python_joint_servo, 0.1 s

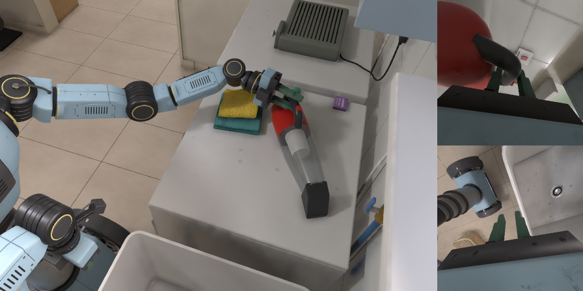R joints 110 24 -94 109 -71 88 2, 368 -51 113, -1 0 -100, 99 -14 -1, 22. L joints 62 34 12 38 71 -50 -149, 712 553 138, 98 -18 -12, 14 7 99, 32. Torso joints 171. Camera 724 -198 858, -19 58 -79, 94 33 1
right.servo_j([1.916, 0.422, -1.641, 1.901, -1.244, 1.539, 0.034])
right.gripper.move(0.022)
left.servo_j([1.074, 0.587, 0.217, 0.660, 1.245, -0.866, -2.597])
left.gripper.move(0.032)
torso.move(0.171)

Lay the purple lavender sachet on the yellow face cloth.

left.servo_j([1.077, 0.586, 0.217, 0.653, 1.246, -0.864, -2.603])
